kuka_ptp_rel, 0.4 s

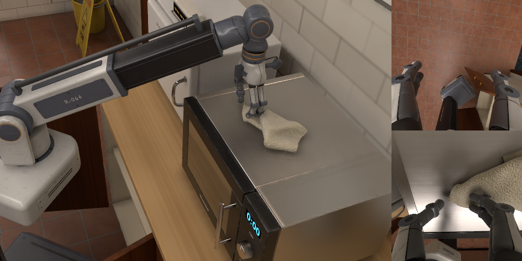R joints 63 113 232 0 -113 70, 319 -709 1216, 0 -1 -100, -69 -73 0, 47, tips 0 -32 145, 12 31 147, -12 31 147. L joints 50 115 192 0 -103 90, 439 634 1224, 13 15 -98, 76 -65 0, 126, tips 0 74 145, 12 -73 147, -12 -73 146. Torso joints 697. Camera -647 -933 1982, 70 27 -66, 39 -92 4

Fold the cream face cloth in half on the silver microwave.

R: PTP_REL {A1 0.04, A2 -0.80, A3 -3.8, A4 0.00, A5 0.79, A6 -0.04}
R: GRIP(46.8)
